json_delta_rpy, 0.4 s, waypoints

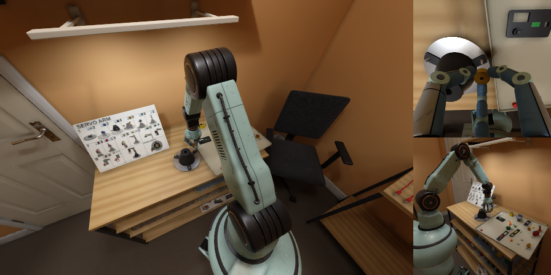R 439 -198 888, 1 0 -100, -84 -54 -1, 22, tips 0 -20 147, 16 9 146, -16 9 146. Base. Head -48 48. Camera 23 151 1553, 45 -50 -74, -74 -67 0

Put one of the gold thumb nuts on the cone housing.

{"arm": {"position": {"x": -0.3, "y": 0.8, "z": -21.7}, "rotation": {"roll": -0.2, "pitch": 0.1, "yaw": -2.3}, "grip": 0.05, "thumb": {"thumb_x": 0.0, "thumb_y": 5.2, "thumb_z": -2.2}, "index": {"index_x": -5.9, "index_y": -3.2, "index_z": -2.8}, "middle": {"middle_x": 7.0, "middle_y": -4.1, "middle_z": -3.0}}}
